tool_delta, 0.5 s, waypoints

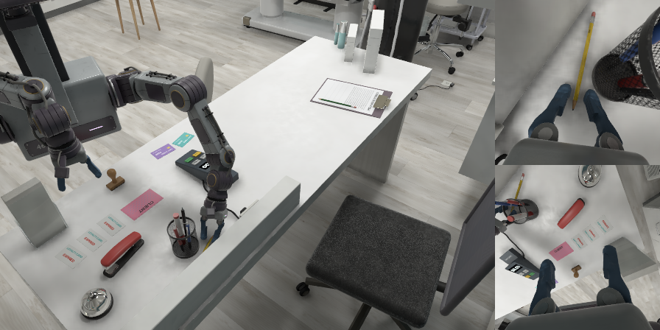R -445 646 684, 0 100 0, -87 0 -50, 72. L -155 939 721, -22 81 -55, -93 0 37, 20. Base. Camera 962, -3 67 74, 100 4 0

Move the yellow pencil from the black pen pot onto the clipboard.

L496500508500500500500 B500500500
